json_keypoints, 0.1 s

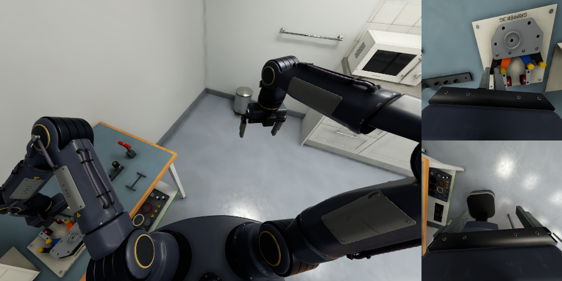R 394 -207 370, 0 0 -100, 0 -100 0, 110. L 240 581 88, 0 0 -100, -71 70 0, 8. Base. Camera 48 -5 774, 62 -5 -78, -8 -100 0
{"right": {"points": [394.3, -206.5, 490.3, 394.1, -141.5, 370.3, 394.0, -271.5, 370.3]}, "left": {"points": [239.9, 581.2, 207.6, 230.0, 591.4, 87.6, 250.2, 571.4, 87.6]}, "base": [0.0, 0.0, 0.000]}

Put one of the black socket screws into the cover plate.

{"right": {"points": [394.7, -206.4, 490.2, 394.5, -141.5, 370.2, 394.4, -271.5, 370.2]}, "left": {"points": [181.8, 587.7, 210.8, 171.7, 591.2, 90.9, 190.5, 584.2, 90.8]}}
